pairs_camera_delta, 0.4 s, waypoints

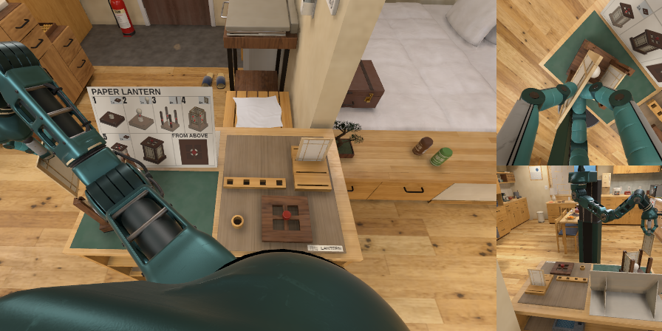R -471 -36 564, -12 47 88, 96 -17 22, 1, tips 0 -12 153, 6 4 151, -6 4 150. Base. Camera 786, 0 -56 -83

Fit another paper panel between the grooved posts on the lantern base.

position x=+0 y=+3 z=+5 rotation rx=+0.0 ry=+0.1 rz=+0.0 grip=-1 thumb thumb_x=+0 thumb_y=+11 thumb_z=-6 index index_x=-10 index_y=-6 index_z=-6 middle middle_x=+9 middle_y=-5 middle_z=-6 | base forward=+0 left=+0 turn_left=+0.0
